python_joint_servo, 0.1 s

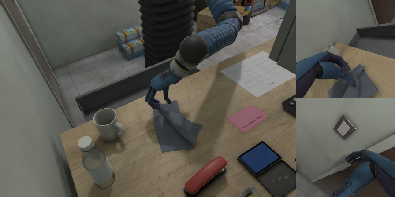R joints 101 16 -87 81 -115 82 -114, 844 87 516, 0 0 -100, 100 0 0, 116, tips 15 -27 139, 23 111 142, 6 111 142, -11 111 137. L joints 9 56 24 75 72 -82 -44, 579 883 213, 0 0 -100, -95 32 0, 29, tips 15 -20 145, 23 -64 142, 6 -64 142, -11 -65 137. Torso joints 456. Camera 850 1355 777, -29 -65 -71, -87 48 -9
right.servo_j([1.756, 0.273, -1.513, 1.408, -2.001, 1.430, -1.989])
right.gripper.move(0.116)
right.move_thumb(0.015, -0.027, 0.139)
right.move_index(0.023, 0.111, 0.142)
right.move_middle(0.006, 0.111, 0.142)
right.move_ring(-0.011, 0.111, 0.137)
left.servo_j([0.154, 0.984, 0.423, 1.316, 1.261, -1.425, -0.760])
left.gripper.move(0.029)
left.move_thumb(0.015, -0.020, 0.145)
left.move_index(0.023, -0.064, 0.142)
left.move_middle(0.006, -0.064, 0.142)
left.move_ring(-0.011, -0.065, 0.137)
torso.move(0.456)

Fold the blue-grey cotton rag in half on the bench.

left.servo_j([0.127, 0.989, 0.462, 1.321, 1.213, -1.398, -0.652])
left.gripper.move(0.022)
left.move_thumb(0.015, -0.021, 0.145)
left.move_index(0.023, -0.063, 0.142)
left.move_middle(0.006, -0.063, 0.142)
